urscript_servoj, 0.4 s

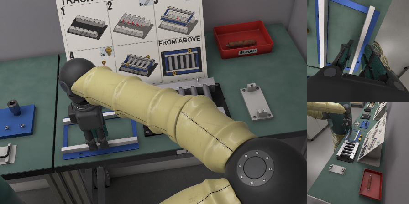R joints 122 26 80 131 115 75 -48, 440 53 891, 1 0 -100, -53 -85 0, 32. Torso joints 430. Camera 219 -543 1700, 38 55 -74, 77 -63 -7
servoj([2.1299, 0.4464, 1.3976, 2.2884, 2.0059, 1.3158, -0.8432])
rq_move(183)
set_torso([0.430])

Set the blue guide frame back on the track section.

servoj([2.1123, 0.4471, 1.3967, 2.2939, 1.9865, 1.3157, -0.8344])
rq_move(192)
set_torso([0.431])
